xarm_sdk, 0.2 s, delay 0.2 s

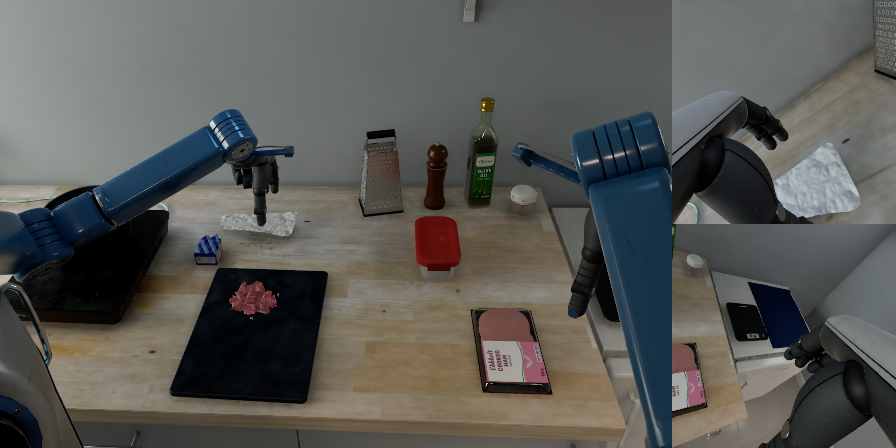R 832 -291 348, 0 0 -100, 100 0 0, 136, tips 21 -15 175, 30 148 177, 6 149 178, -18 150 173, -40 147 146. L 797 526 91, 0 -1 -100, -69 -72 1, 114, tips 21 1 177, 34 -134 178, 8 -134 178, -14 -58 94, -31 -55 85. Camera 151 -539 916, 51 63 -59, 76 -65 -4
right.set_servo_cartesian([831.8, -291.2, 348.4, -179.9, 0.1, 90.0])
right.set_gripper_position(850)
right.move_thumb(21.3, -15.4, 175.3)
right.move_index(29.9, 148.5, 177.0)
right.move_middle(5.6, 149.2, 177.9)
right.move_ring(-17.8, 149.7, 172.7)
right.move_little(-39.9, 147.0, 145.9)
left.set_servo_cartesian([797.2, 526.2, 91.0, 179.4, -0.2, -43.9])
left.set_gripper_position(708)
left.move_thumb(21.3, 0.8, 176.9)
left.move_index(33.5, -134.4, 177.9)
left.move_middle(8.5, -133.6, 177.8)
left.move_ring(-14.3, -57.5, 94.1)
left.move_little(-30.6, -55.3, 84.9)

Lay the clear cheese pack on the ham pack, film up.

right.set_servo_cartesian([832.1, -291.0, 347.9, -179.9, 0.1, 90.1])
right.move_thumb(21.2, -15.4, 175.3)
left.set_servo_cartesian([798.4, 531.2, 70.3, 180.1, -0.2, -43.9])
left.set_gripper_position(706)
left.move_thumb(21.3, 0.4, 176.9)
left.move_middle(8.5, -133.2, 177.8)
left.move_ring(-14.4, -57.5, 94.2)
left.move_little(-30.3, -55.3, 84.9)
